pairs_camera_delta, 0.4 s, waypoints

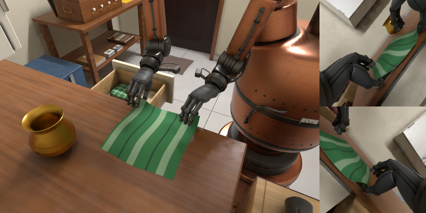R -62 -11 649, -19 96 19, -32 12 -94, 46, tips 13 10 104, 18 68 105, 3 69 105, -10 69 102. L 83 34 597, -35 90 27, 57 -3 82, 46, tips 12 -10 104, 18 -68 105, 3 -69 105, -11 -69 103. Camera 1319, -1 -74 -67

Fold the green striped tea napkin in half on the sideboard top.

R: position x=+0 y=+0 z=+0 grip=-15 thumb thumb_x=+0 thumb_y=+8 thumb_z=+0 index index_x=+0 index_y=-9 index_z=+0 middle middle_x=+0 middle_y=-9 middle_z=+0 ring ring_x=+0 ring_y=-9 ring_z=+0 | L: position x=+0 y=+1 z=+0 grip=-16 thumb thumb_x=+1 thumb_y=-8 thumb_z=+0 index index_x=+0 index_y=+9 index_z=+0 middle middle_x=+0 middle_y=+9 middle_z=+0 ring ring_x=+0 ring_y=+9 ring_z=-1
